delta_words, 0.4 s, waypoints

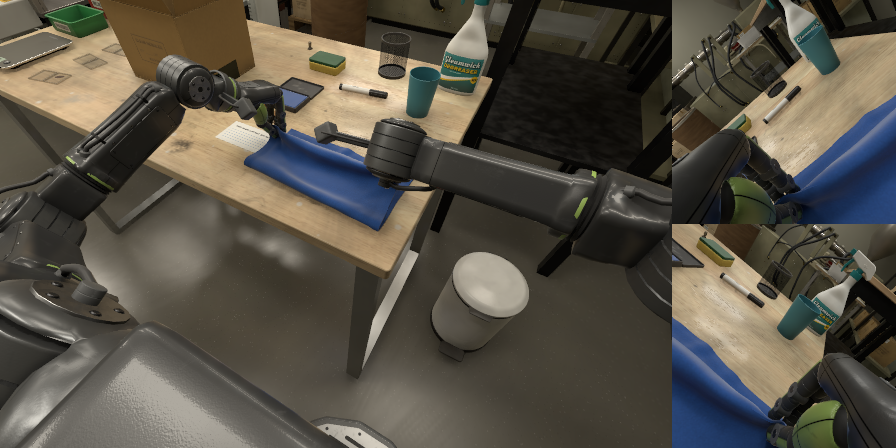R 107 408 464, 6 97 25, 35 -26 90, 0, tips 16 37 125, 21 53 126, 4 51 126, -13 47 122, -27 49 109. L -124 408 595, 17 96 21, -59 27 -76, 1, tips 16 -36 125, 22 -52 126, 4 -51 127, -13 -47 122, -28 -49 109. Camera 1343, 0 78 63, 100 0 0

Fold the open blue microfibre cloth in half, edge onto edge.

R right 1 up 1t500515494i499491496m500498498r499503501l499503501 L up 2 away 1 close 1t501484494i498507497m500503497r499497501l499497501
